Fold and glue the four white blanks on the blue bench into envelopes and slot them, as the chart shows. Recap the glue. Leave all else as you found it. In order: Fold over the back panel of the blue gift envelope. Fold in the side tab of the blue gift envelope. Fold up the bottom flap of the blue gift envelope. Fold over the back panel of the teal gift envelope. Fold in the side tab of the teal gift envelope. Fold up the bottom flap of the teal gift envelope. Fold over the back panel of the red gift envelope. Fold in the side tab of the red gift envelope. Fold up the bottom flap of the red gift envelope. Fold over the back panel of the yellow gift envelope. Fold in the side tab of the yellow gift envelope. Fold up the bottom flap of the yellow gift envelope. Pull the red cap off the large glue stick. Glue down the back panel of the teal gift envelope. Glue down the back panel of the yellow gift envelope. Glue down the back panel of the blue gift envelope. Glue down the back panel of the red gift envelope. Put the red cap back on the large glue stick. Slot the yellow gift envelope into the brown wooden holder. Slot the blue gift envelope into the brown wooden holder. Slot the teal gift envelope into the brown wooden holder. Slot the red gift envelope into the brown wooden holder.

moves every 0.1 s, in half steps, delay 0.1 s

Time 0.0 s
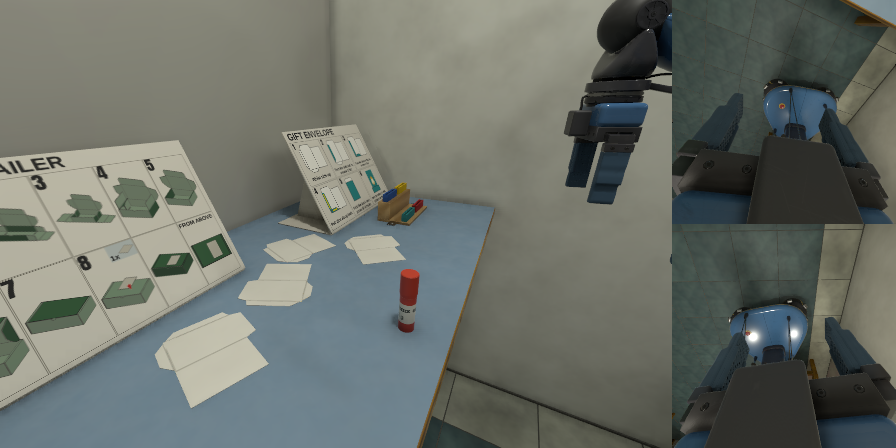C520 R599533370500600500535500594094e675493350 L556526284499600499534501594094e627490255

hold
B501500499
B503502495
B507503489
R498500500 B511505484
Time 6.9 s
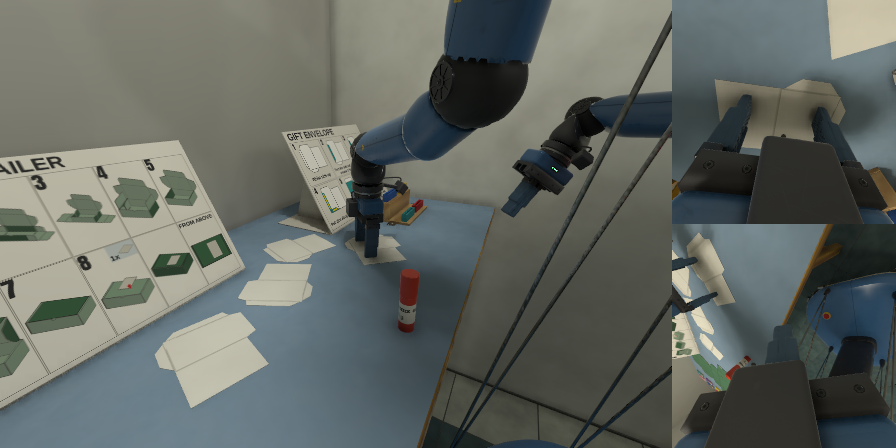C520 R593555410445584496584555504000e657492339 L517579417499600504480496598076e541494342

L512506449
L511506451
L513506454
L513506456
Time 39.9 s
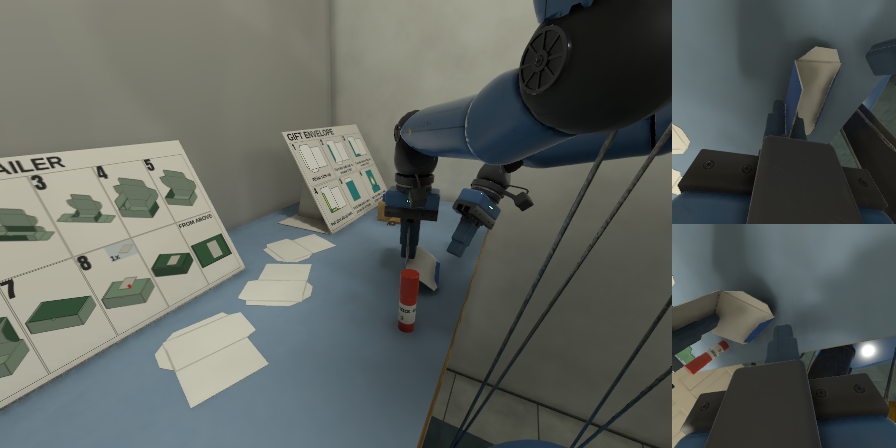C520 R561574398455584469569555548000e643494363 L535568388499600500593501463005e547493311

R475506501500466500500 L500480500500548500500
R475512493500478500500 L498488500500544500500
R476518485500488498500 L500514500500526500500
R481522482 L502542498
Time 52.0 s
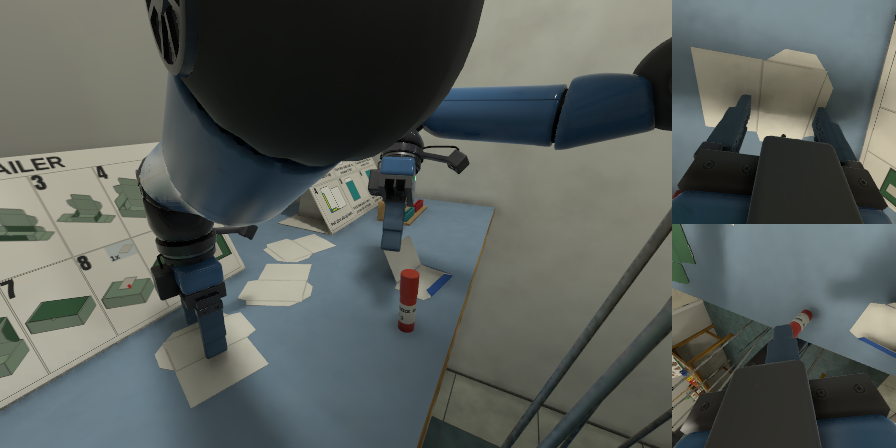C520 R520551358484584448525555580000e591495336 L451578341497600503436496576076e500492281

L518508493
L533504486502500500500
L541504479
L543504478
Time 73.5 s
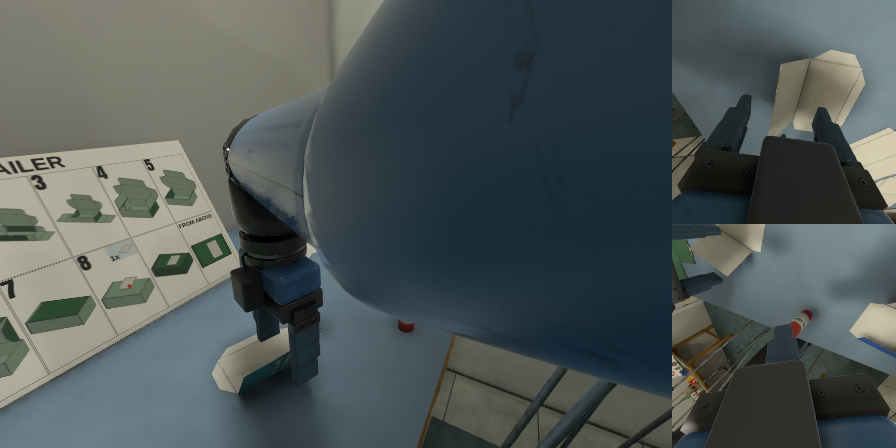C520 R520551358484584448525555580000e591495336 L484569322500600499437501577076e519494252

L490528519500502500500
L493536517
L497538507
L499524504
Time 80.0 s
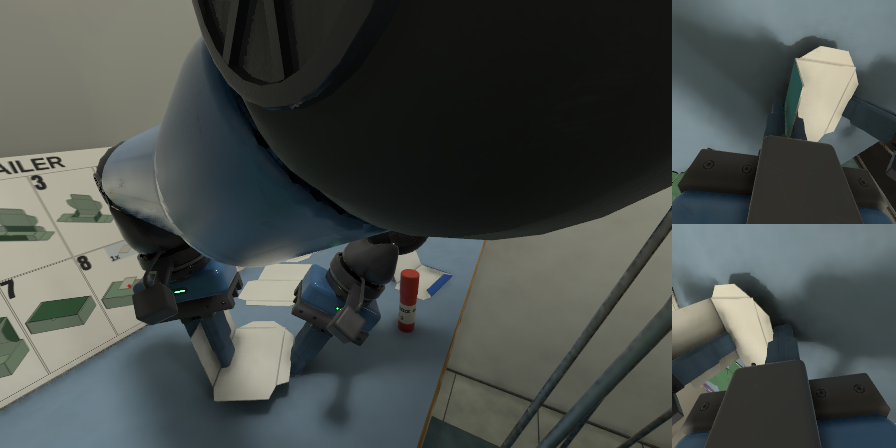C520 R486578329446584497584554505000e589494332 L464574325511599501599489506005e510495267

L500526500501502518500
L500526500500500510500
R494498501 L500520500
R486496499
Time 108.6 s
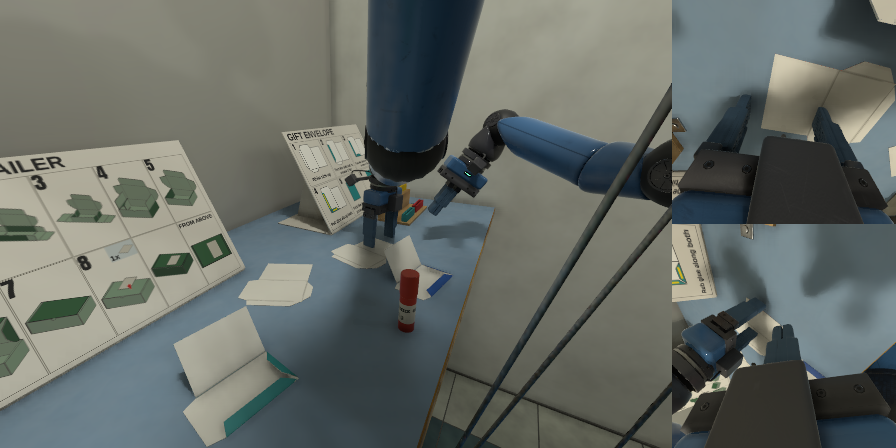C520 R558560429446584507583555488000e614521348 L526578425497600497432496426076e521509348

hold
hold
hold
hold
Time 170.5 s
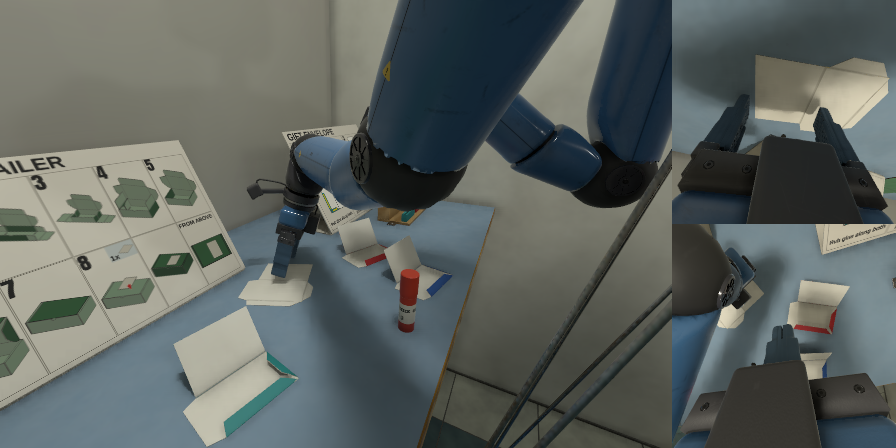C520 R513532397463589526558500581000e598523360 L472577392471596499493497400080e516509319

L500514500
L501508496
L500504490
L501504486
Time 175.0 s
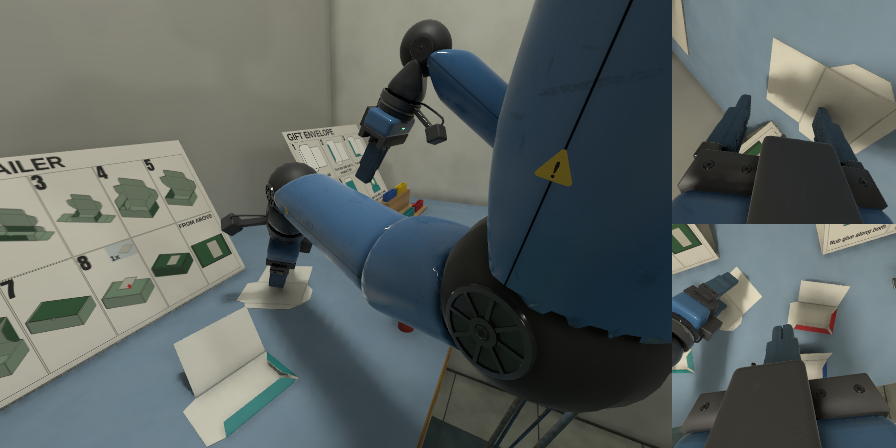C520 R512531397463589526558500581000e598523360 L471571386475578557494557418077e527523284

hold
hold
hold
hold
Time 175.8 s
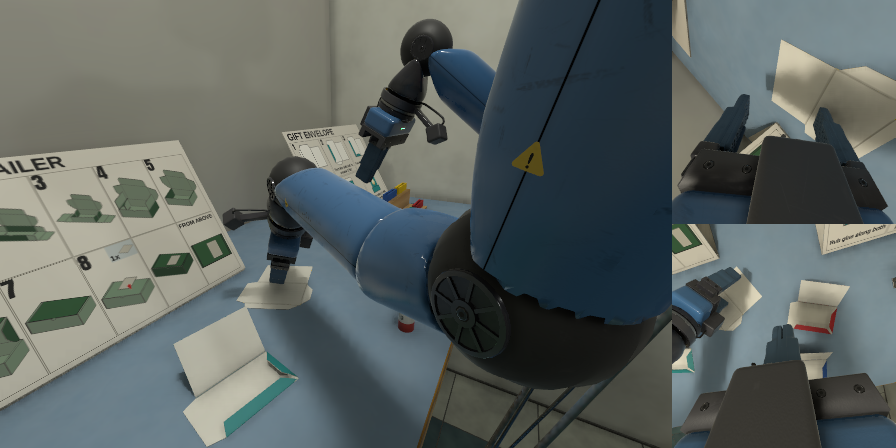C520 R513531397463589526558500581000e598523360 L472571389475583550494551414080e524521289

L499516514442500505500
L501516516441500501500
L502516513452502485500
L501516506465502469500
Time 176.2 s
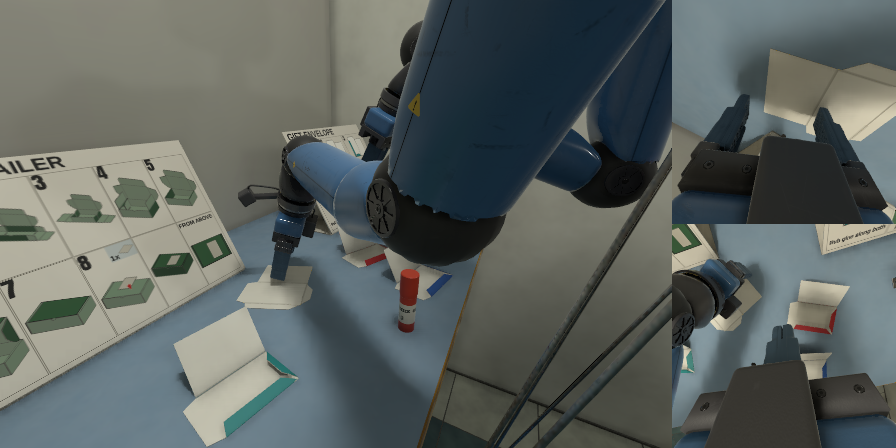C520 R513532398463589526558500581000e598523360 L472575392477596513493512401080e517513311

L499516504471502462500
L499512504476502465500
L500504502488502479500
hold
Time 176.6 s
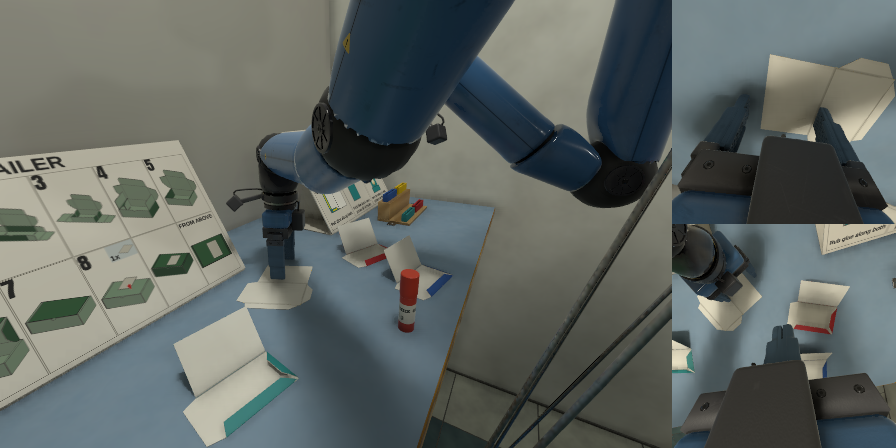C520 R512532397463589526558500581000e598523360 L471578393499600497493497400080e508503324

hold
hold
hold
hold
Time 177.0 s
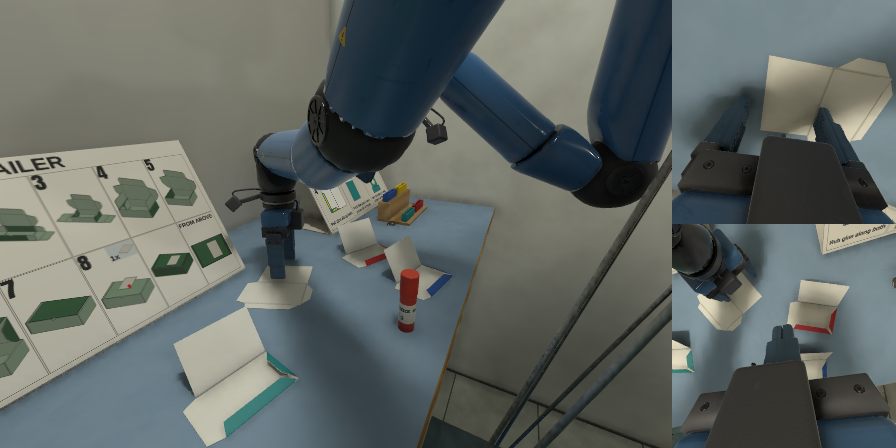C520 R513531397463589526558500581000e598523360 L472578393500600497492497400080e507502325

hold
L498502500
hold
hold
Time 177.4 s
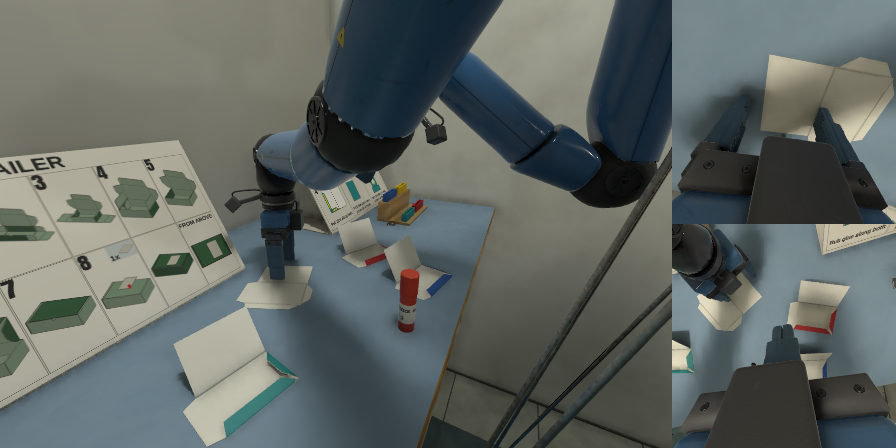C520 R513532398463589526558500581000e598523360 L471578393500600497492497400080e507502325

L501496496500500510500
L501494492502500523500
L501496492503502527500
L501496492501502527500
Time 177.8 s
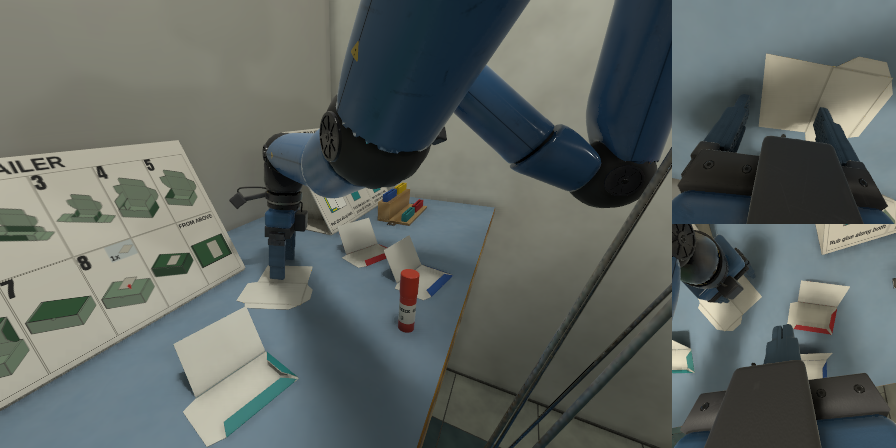C520 R512532398463589526558500581000e598523360 L472577392489599498493497400080e510505323

L501494492501502527500
L501496492501502525500
L503504494501502515500
L500510498
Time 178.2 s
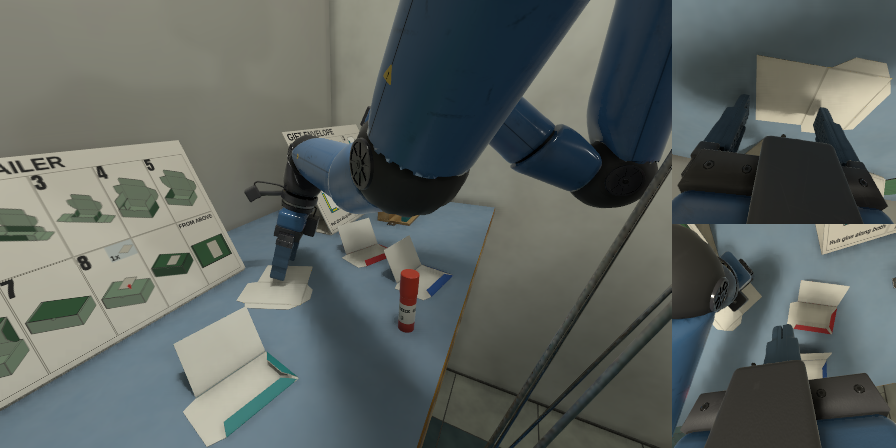C520 R513532397463589526558500581000e598523360 L472577390471596499491497400080e517511316

L500514500
L500512498
L501508496
L500504492
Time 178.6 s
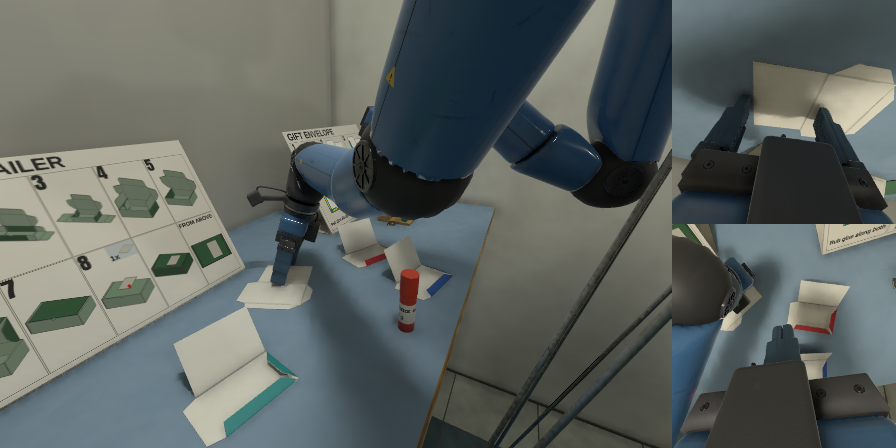C520 R513532397463589526558500581000e598523360 L472579390471596500491497400080e517511316

L498504487
L499508484
L498526479496500501500
L499544475494500501500
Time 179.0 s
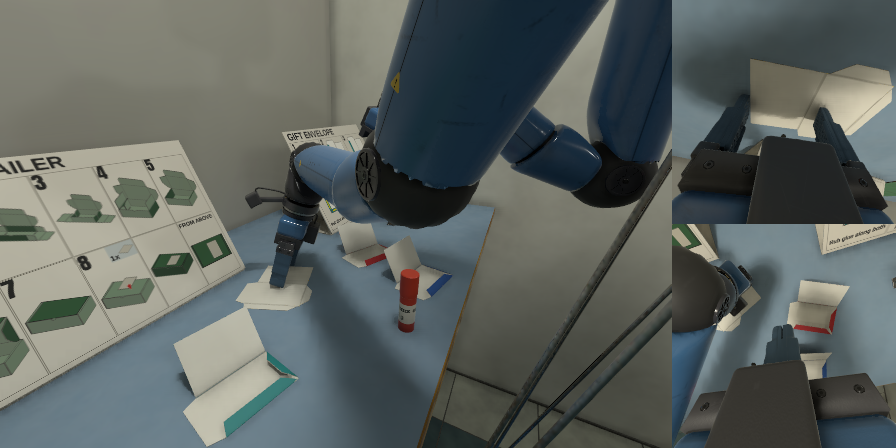C520 R513531397463589526558500581000e598523360 L471579388470595502491499400080e517512314

L501548476
hold
hold
hold
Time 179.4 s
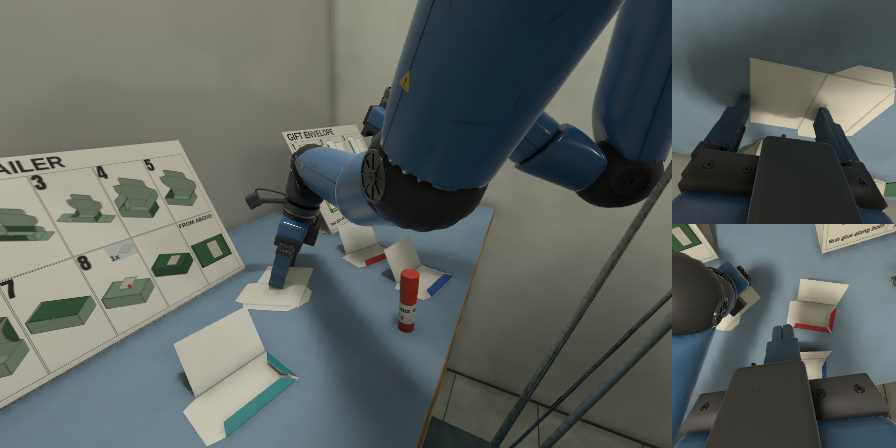C520 R513531397463589526558500581000e598523360 L471579388469595503491500400080e518512313

L502548478489498496497
L500548478
hold
L500548478488500498507
hold
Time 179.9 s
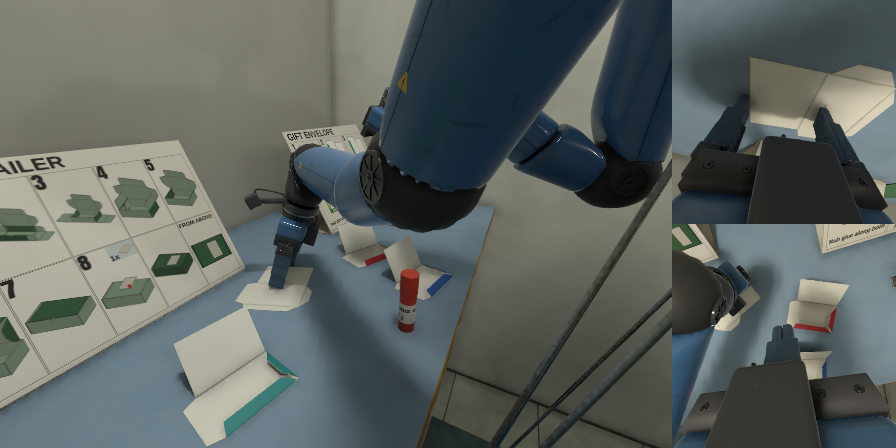C520 R513531397463589526558500581000e598523360 L471579388470595503491500400079e517512313

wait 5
L500544480
L501538482490500498500
L501534484492500499500
L501530486494498497500
L500528488
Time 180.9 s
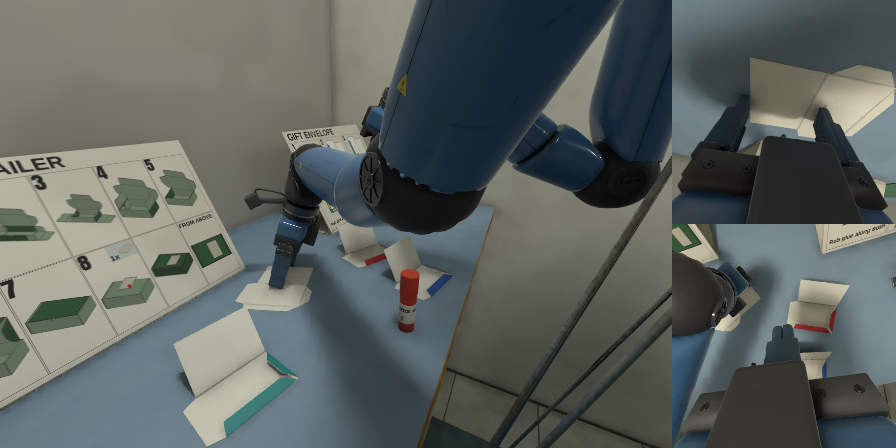C520 R513531397463589526558500581000e598523360 L471579388470595503491500400079e518513313

L502526488
L502524488496500499500
hold
hold
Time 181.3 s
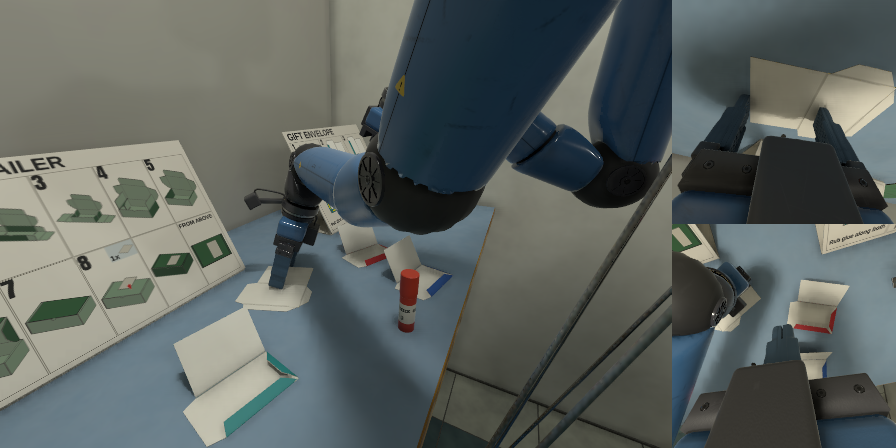C520 R513531397463589526558500581000e598523360 L471579388470595503491500400079e518513313

hold
L502522490500500498500
L502520490505500497500
L502520490507498497500
L502520490507498497500
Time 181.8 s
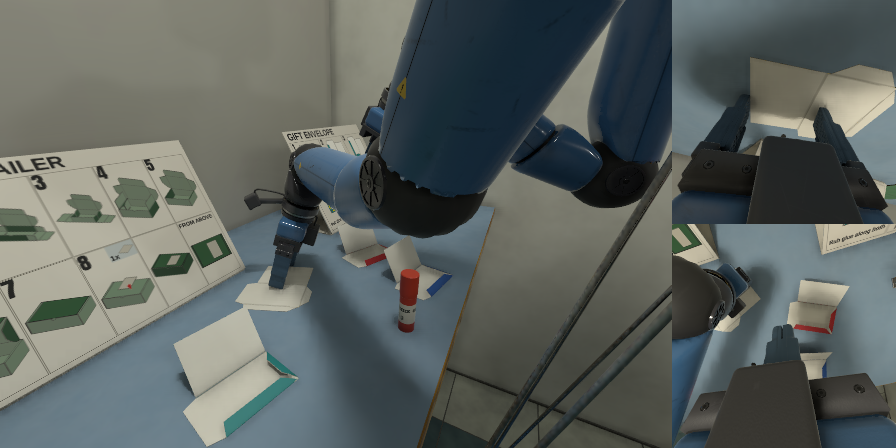C520 R513531398463589526558500581000e598523360 L471579388470595504491502400079e518513312

L503518493509500496500
L503518493513500496500
L501516492517498497500
L502516490519498496500
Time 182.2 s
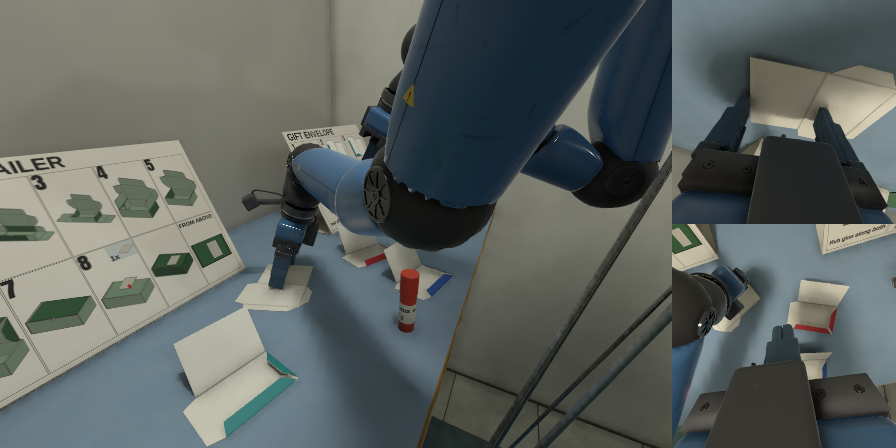C520 R513531397463589526558500581000e598523360 L471578388471595510491508401079e518515309

L502514490521498496500
L502514490523498496500
L501512492529500495500
L502512490531500496500
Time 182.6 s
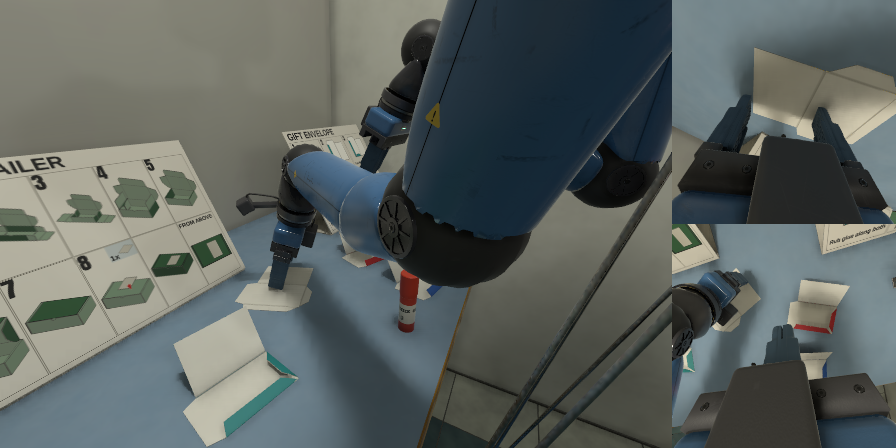C520 R513531397463589526558500581000e598523360 L471576387472592527491526404075e521519299

L502512488532500494500
L501512486534498494500
L501512486534498494500
L501512484531500496500
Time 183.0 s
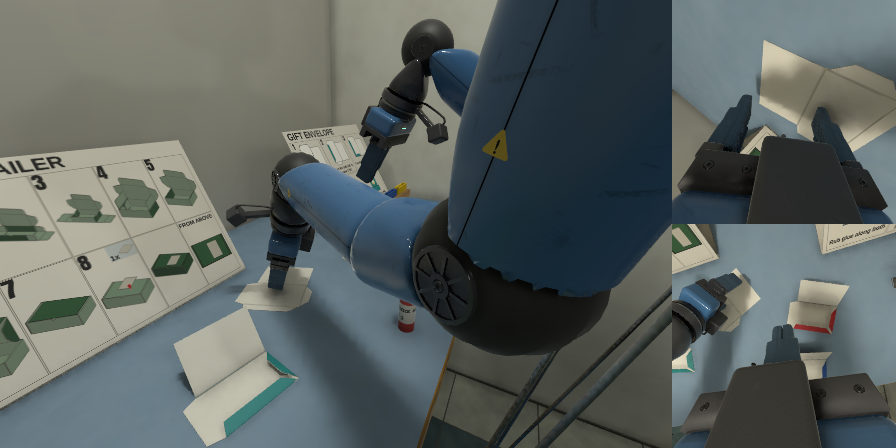C520 R513531397463589526558500581000e598523360 L471574385474584548492548413075e525522288

L500516488519500496500
L502520490507498497500
L501512492
L501502494
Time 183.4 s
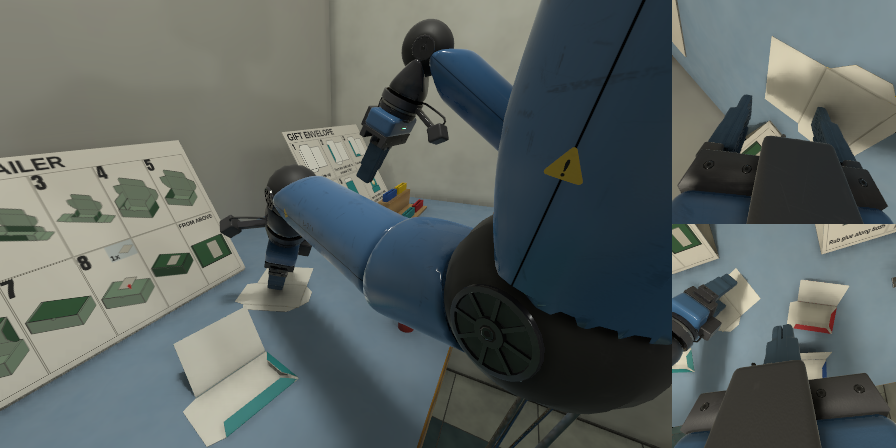C520 R513532398463589526558500581000e598523360 L471573385475579556492556418075e527523283

L503492494
L502484498
L500486502
L500494502
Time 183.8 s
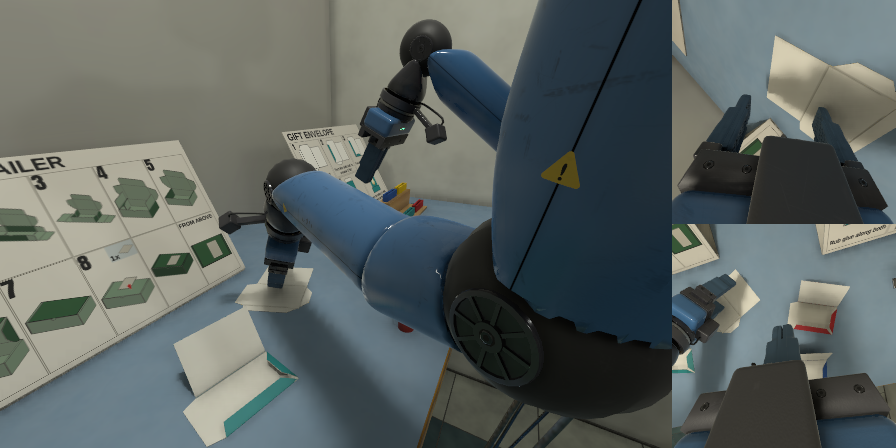C520 R513531397463589526558500581000e598523360 L471570384475579556493556417077e527523283

hold
L500500500
L500500500500500500503
L500498502
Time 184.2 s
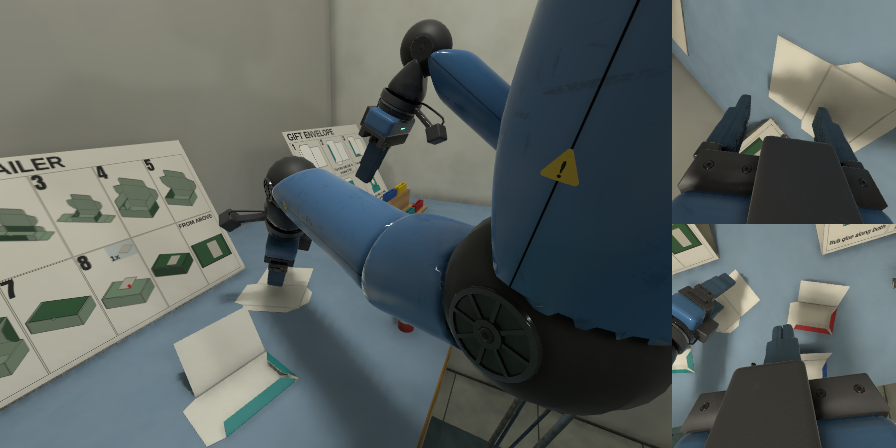C520 R513531398463589526558500581000e598523360 L471570384475579556493556417077e527522283

L501498506496500499500
L501508515479500502500
L502516521463500503500
L504518521449500502500
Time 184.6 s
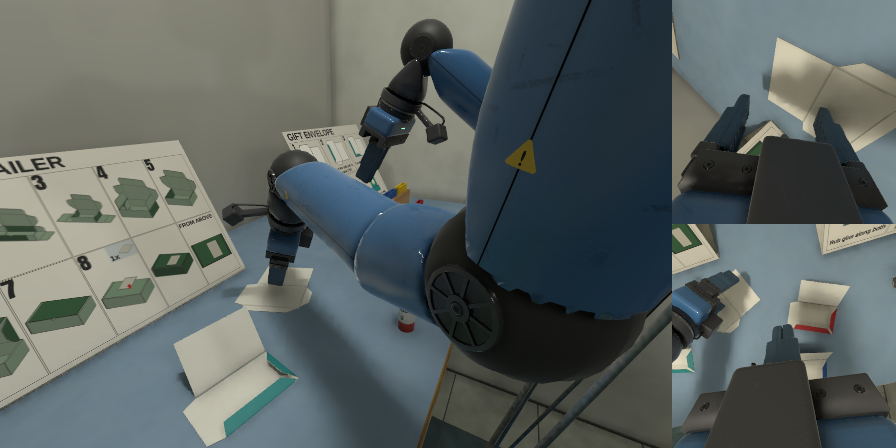C520 R513531397463589526558500581000e598523360 L472571386474585547492547412080e525522287

L503518519443502501500
L501516515452504487500
L501516506461502470500
L499516504467502461500
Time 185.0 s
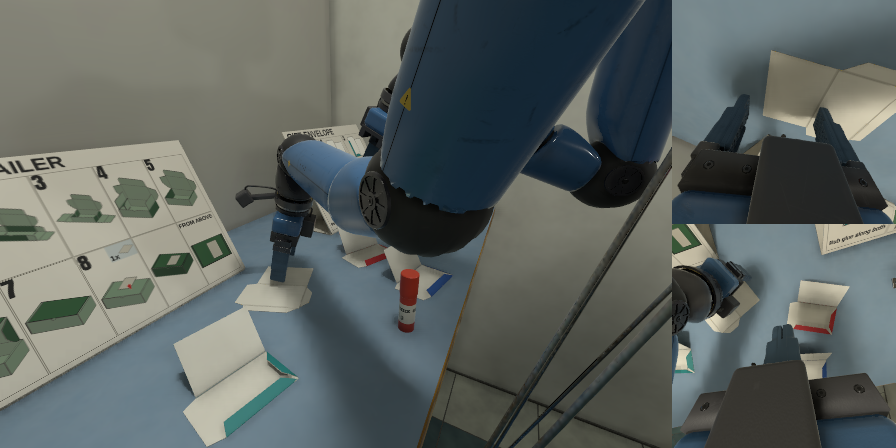C520 R513532398463589526558500581000e598523360 L472576390484598509493508401080e515512313

L501510504472502464500
L500504500485502481500
L500500498
hold
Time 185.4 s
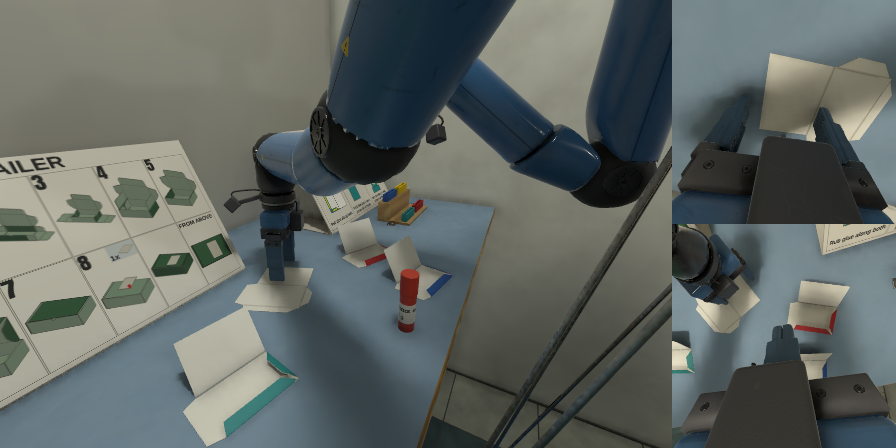C520 R512532398463589526558500581000e598523360 L472578390500600496491496400080e508504323

hold
hold
L500500498500500510500
L501498494502502523500
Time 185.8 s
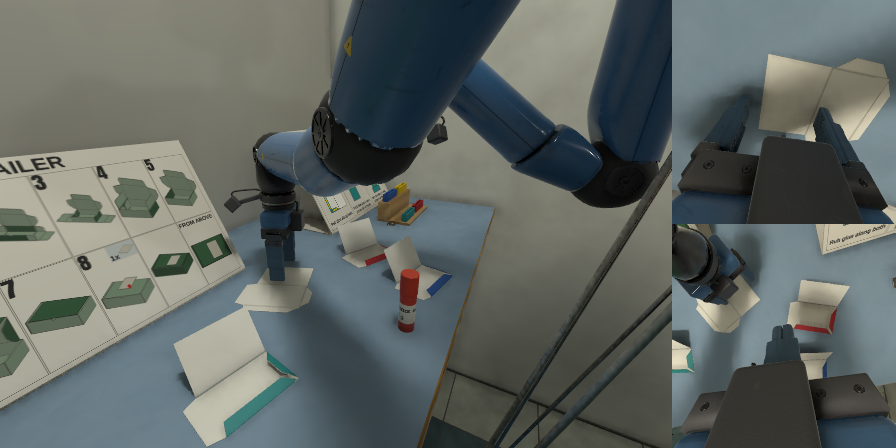C520 R513531397463589526558500581000e598523360 L472577390499600497492497400080e508504323

L502496490503504527500
L502494490503504527500
L502494490503504525500
L501496492502504523500
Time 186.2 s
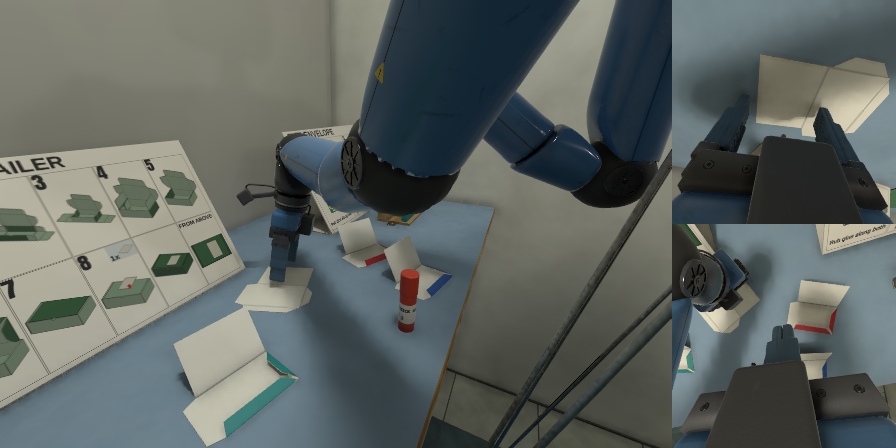C520 R513531397463589526558500581000e598523360 L472576388479598499490497401080e514510317

L503504496501502515500
L500514498501500506500
L500514500
L500512500
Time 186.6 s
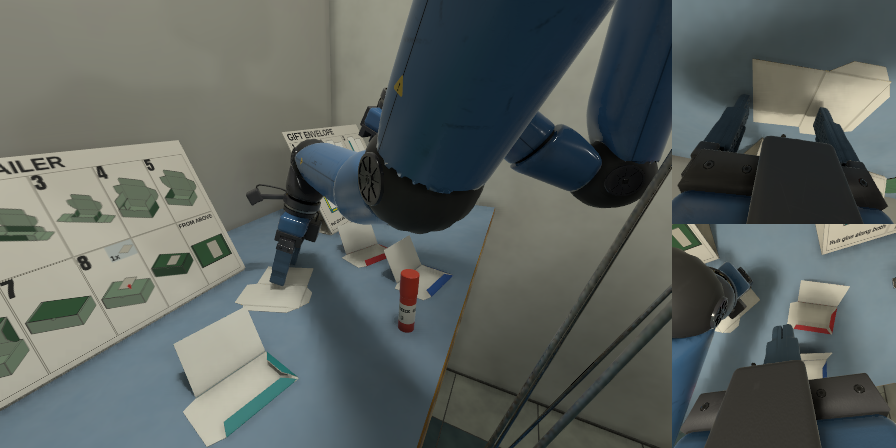C520 R513532398463589526558500581000e598523360 L472578388470596500489497401080e518512313

L501506496
L500502490
L498502487
L499506485498500500500
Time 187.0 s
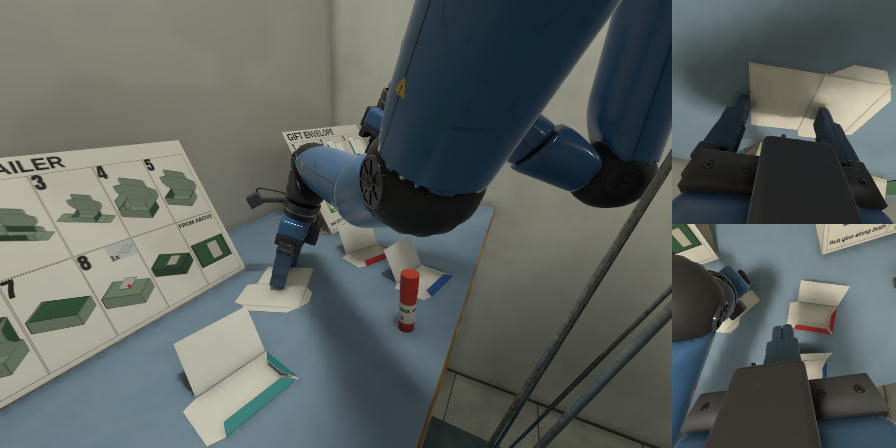C520 R513532398463589526558500581000e598523360 L472579386470596501489497401080e518513312

L497522481
L498536477496500499500
L500540478
hold
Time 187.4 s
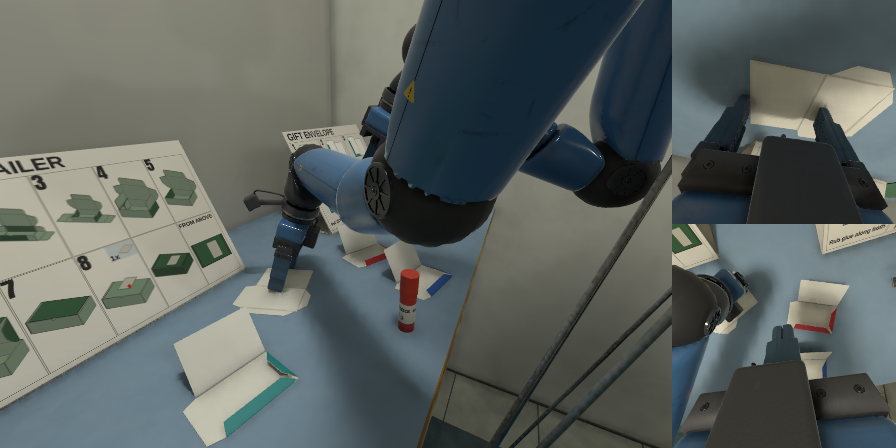C520 R513531397463589526558500581000e598523360 L472579385470595504488500401080e518514310

hold
hold
L499540482490500498497
hold
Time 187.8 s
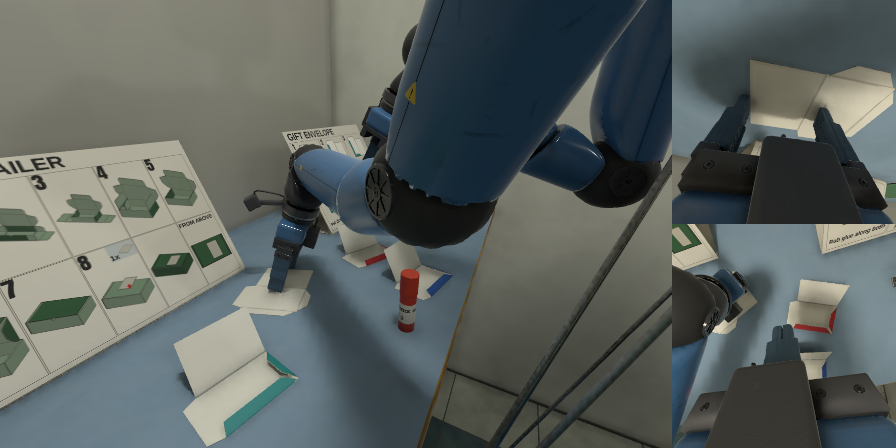C520 R513531397463589526558500581000e598523360 L472579385470595504488500401080e518514310

hold
L499540482490500498507
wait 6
L499536482
L501534484492498499500
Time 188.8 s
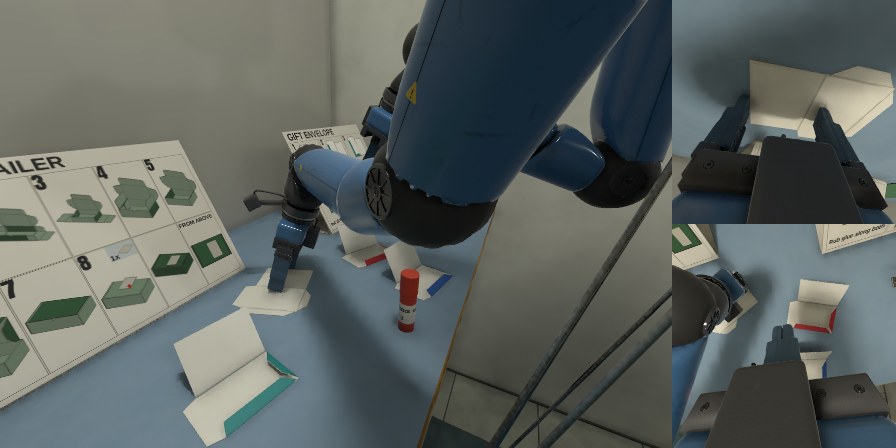C520 R513531397463589526558500581000e598523360 L472579385470595504488500401079e518514310

L501530486494498499500
L501528486
L500526488
L500524488496500497500
hold
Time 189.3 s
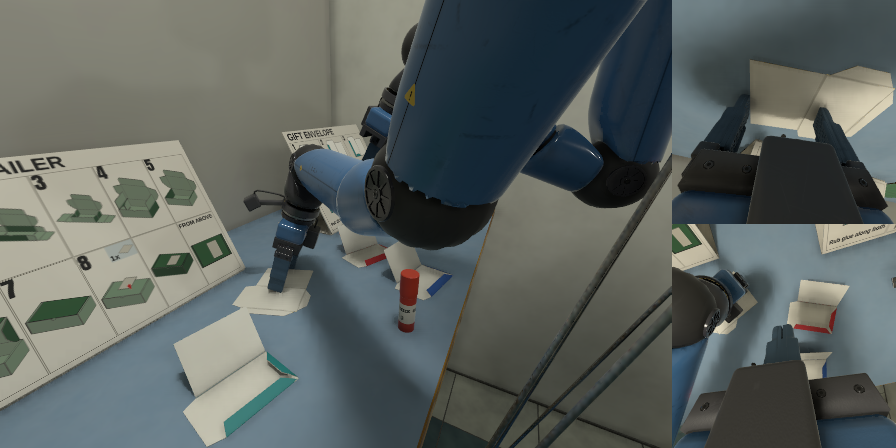C520 R513531397463589526558500581000e598523360 L472579385470595504488500401079e519514310

hold
L502522490500498498500
L501520492504498499500
L501518492507500497500
L501518492509500498500
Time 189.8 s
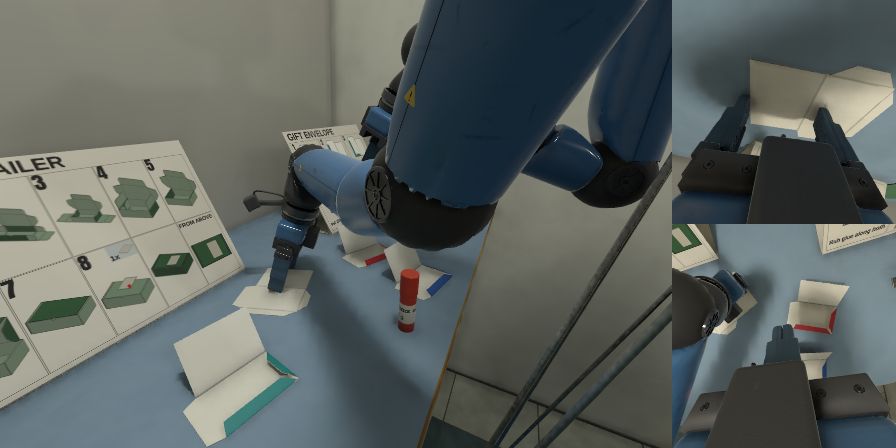C520 R513531397463589526558500581000e598523360 L472579385470595505488501401079e519515308

L500518492511498498500
L500516492513498496500
L500516492515500497500
L501514492519500496500
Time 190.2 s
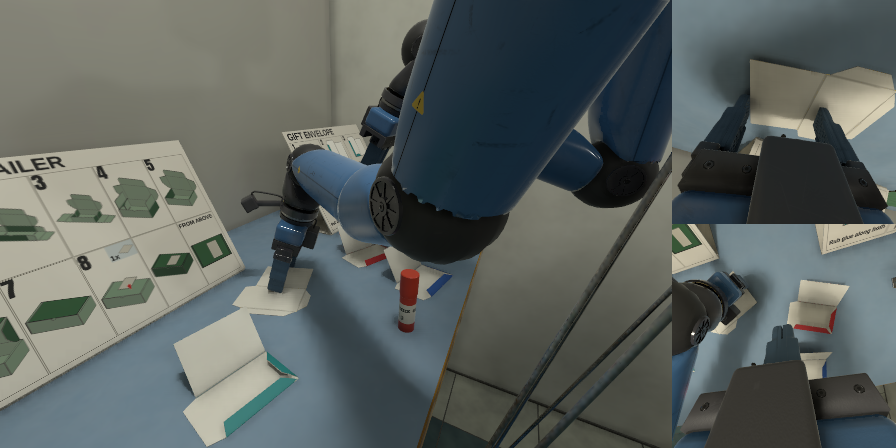C520 R513531397463589526558500581000e598523360 L472578385471595511488508401079e520517304

L501512492521500496500
L501512492523498496500
L501510494529498495500
L501510492532500494500
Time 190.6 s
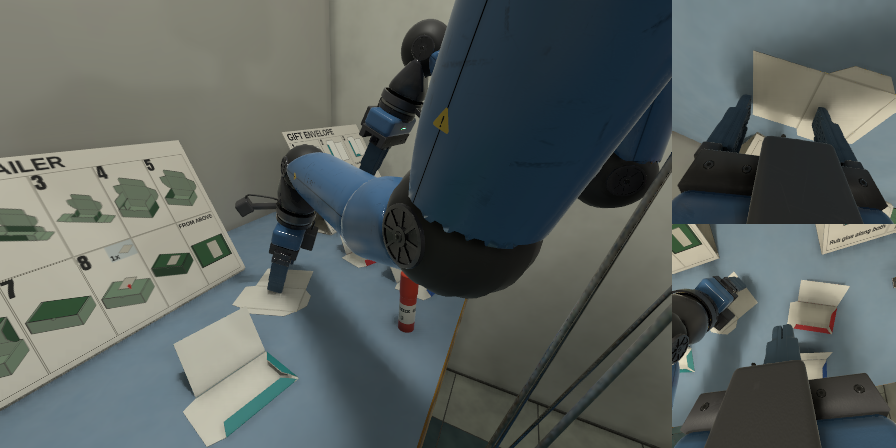C520 R513531397463589526558500581000e598523360 L472576384473593525489523403076e522520296

L500510490532500494500
L500510488534500494500
L501510486536498495500
L501510486532498494500
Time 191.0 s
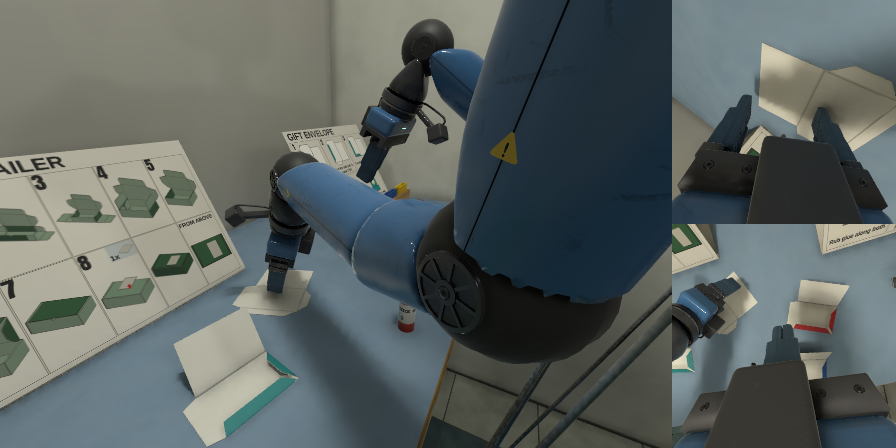C520 R513531397463589526558500581000e598523360 L472574383475586544489542410075e525522288

L502514488519500496500
L501516492
L501512496
L501502496
